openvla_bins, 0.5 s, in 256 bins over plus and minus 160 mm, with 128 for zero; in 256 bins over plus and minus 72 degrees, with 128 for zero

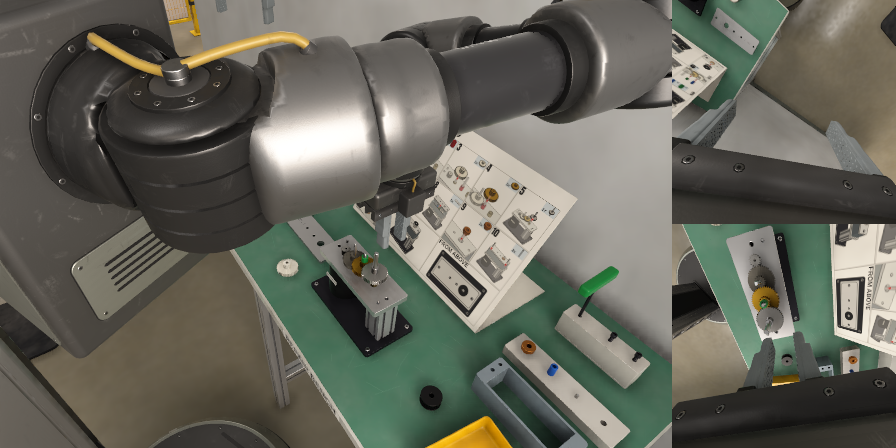R 89 19 733, 0 73 68, 85 -36 39, 24. L -177 -412 883, 0 73 68, -83 -38 41, 110. Base. Camera 1554, 0 -73 -68

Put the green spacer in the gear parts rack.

102 139 156 128 128 128 56 128 128 128 128 128 128 255 128 128 128
